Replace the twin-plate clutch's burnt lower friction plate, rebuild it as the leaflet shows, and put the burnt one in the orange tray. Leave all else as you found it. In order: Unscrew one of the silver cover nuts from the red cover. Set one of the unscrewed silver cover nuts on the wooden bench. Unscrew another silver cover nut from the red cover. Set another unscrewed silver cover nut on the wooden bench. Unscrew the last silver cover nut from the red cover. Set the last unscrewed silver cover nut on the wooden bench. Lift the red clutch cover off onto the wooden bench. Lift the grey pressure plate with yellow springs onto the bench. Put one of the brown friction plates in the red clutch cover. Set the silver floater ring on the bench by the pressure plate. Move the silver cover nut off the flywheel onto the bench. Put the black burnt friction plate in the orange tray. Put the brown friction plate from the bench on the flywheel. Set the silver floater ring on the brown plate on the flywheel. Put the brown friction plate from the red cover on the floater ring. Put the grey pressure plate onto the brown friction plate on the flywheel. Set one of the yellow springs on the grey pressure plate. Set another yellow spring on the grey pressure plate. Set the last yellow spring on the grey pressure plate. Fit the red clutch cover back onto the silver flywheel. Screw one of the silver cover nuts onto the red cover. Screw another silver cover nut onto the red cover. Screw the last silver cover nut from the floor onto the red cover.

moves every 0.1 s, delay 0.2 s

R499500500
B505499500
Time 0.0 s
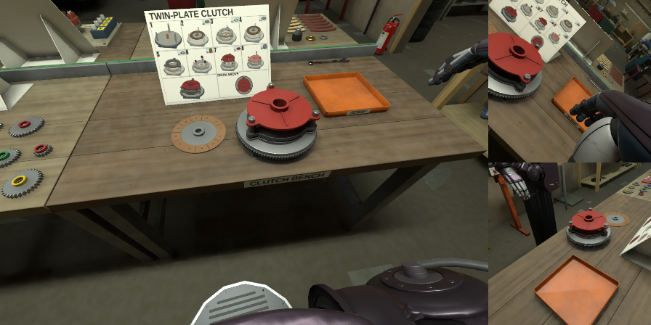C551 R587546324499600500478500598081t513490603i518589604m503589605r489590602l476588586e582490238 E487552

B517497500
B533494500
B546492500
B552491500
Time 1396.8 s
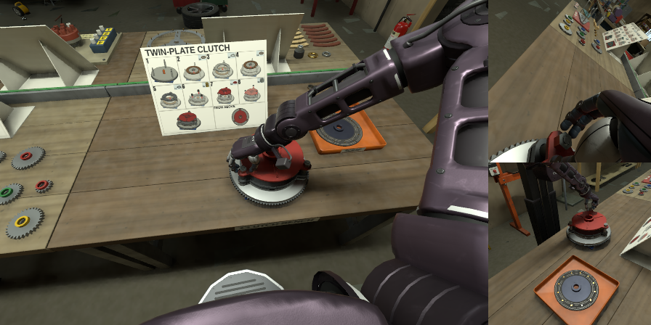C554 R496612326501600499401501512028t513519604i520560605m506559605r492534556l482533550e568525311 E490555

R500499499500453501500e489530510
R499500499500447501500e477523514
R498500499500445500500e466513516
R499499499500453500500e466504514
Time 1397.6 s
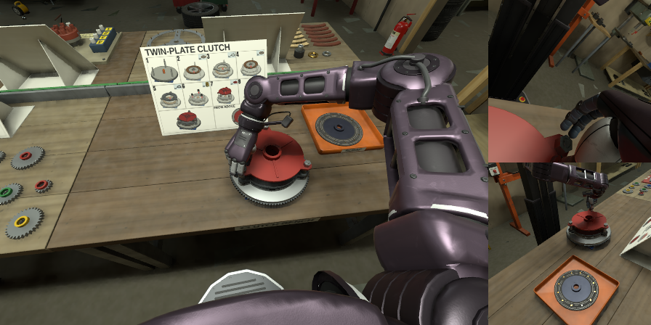C554 R497612325500600499450499413028t513519604i520560605m506559605r492534556l482533550e560545318 E490555

Rt500503500i500497500m500497500
Rt500510500i500490500m500496500
Rt500505500i500493500m500496500
Rt500504500i499495500m500496500
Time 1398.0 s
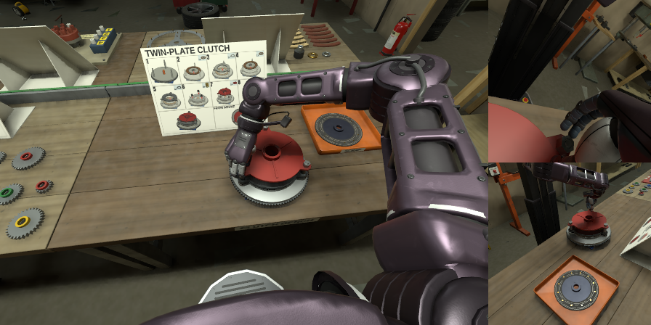C554 R497612326501600499451500413027t513519604i520559605m506559605r492534556l482533550e559545318 E490555

Rt500503500i499497500m500496500
Ri500498500m500496500
Rt500503499m500499499r500500499
Rt501508497i499497498m499497498r500500498l500501498
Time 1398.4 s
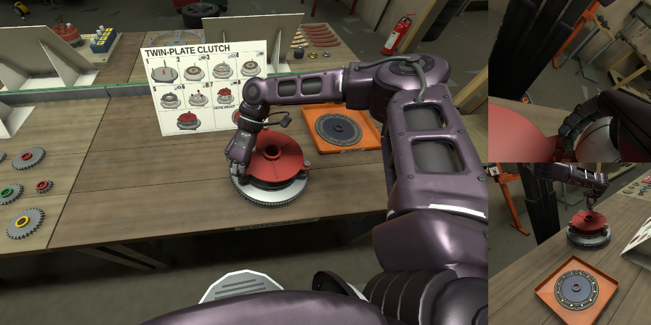C554 R497612326501600499451500413013t513526605i520551605m506553605r492534556l482533550e559545318 E490555

Rt501512496i499495498m499495498r500500497l501500498
Rl501500498
Rt500506498i500497499r500500498l501500498
Rr500500498l500500498
R499499499m500496498r500500498l500500498
Rt500507498r500500498l500500498
R499499499500507500500
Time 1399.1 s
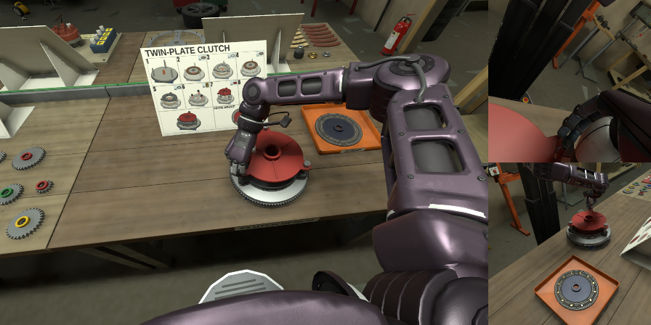C554 R497612326501600499451500413011t513528604i520549604m505553605r492534551l483533546e559545318 E490555

R499499499500523500500i499498500r500500498l500501498
R499499498500537500500e527493489
R500499498500543500500e528488487
R499500498500544500500t500508498i499496499m500495499r500501499l500501499e526485486
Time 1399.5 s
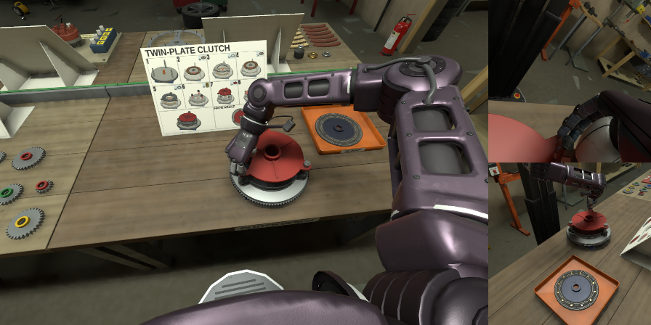C554 R497612325501600499434500425011t513528604i520549605m505553605r492534549l482534544e562545317 E490555

R499500499500544500500t501509497m500494498e520482487
R499499499500540500500t501510497i499495499m500493498e514481490
R499499499500529500500i500495498r500501499e505482494
R499500499500519500500e498482498
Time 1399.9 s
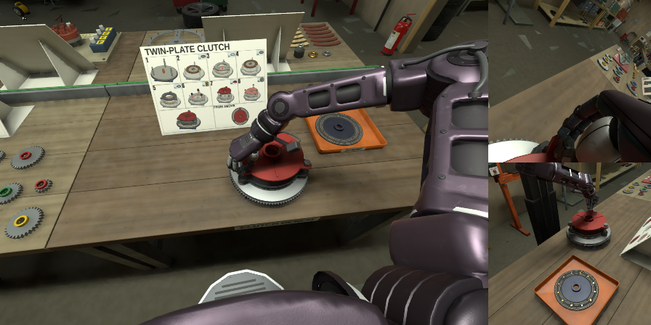C554 R496611325500600499403500477010t512529604i519549605m505553605r492534548l482535543e572538312 E490555

R499500500500516500500t501508497i499497498e492479499
R499500500500515499500t501506498i499498499m500495497r499501499e484472500
R499500500500515499500m499495498e482473500
R499500498500516499500t500507498m499494498e498493499
